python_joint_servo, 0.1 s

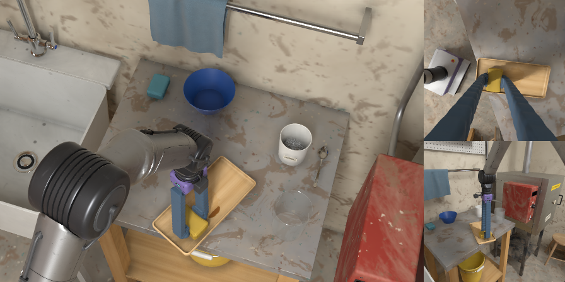R joints 59 38 104 0 37 -79, 385 -589 40, 0 0 -100, 35 -94 0, 47. Torso joints 230. Camera -223 -311 1634, 44 -24 -87, -46 -89 1
arm.servo_j([1.029, 0.670, 1.821, 0.002, 0.645, -1.386])
arm.gripper.move(0.047)
torso.move(0.230)

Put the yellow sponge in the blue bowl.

arm.servo_j([1.039, 0.700, 1.761, -0.003, 0.682, -1.393])
arm.gripper.move(0.046)
